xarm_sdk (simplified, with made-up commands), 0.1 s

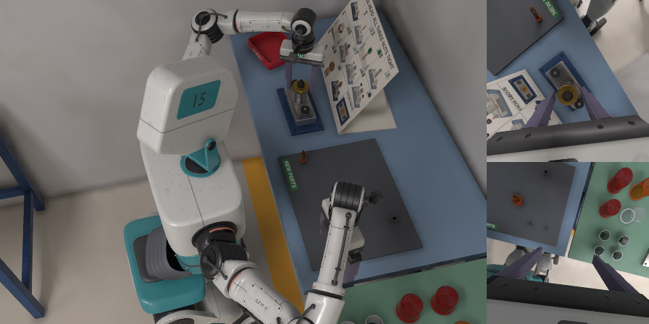R 320 -300 173, 0 0 -100, 0 -100 0, 128. L 474 312 108, 0 0 -100, -83 56 0, 64. Base. Camera -43 -844 1425, 15 57 -81, 95 -32 -4
right.set_servo_cartesian([319.6, -299.7, 172.6, -180.0, 0.0, 0.0])
right.set_gripper_position(850)
left.set_servo_cartesian([473.8, 312.3, 108.1, -179.9, -0.2, -124.2])
left.set_gripper_position(426)
base.move(0.0, 0.0, 0.0)

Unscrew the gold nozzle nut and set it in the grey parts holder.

right.set_servo_cartesian([319.5, -299.5, 172.7, -180.0, 0.0, 0.0])
left.set_servo_cartesian([473.8, 312.2, 108.2, -179.9, -0.2, -151.7])
base.move(-0.1, 0.0, 0.0)
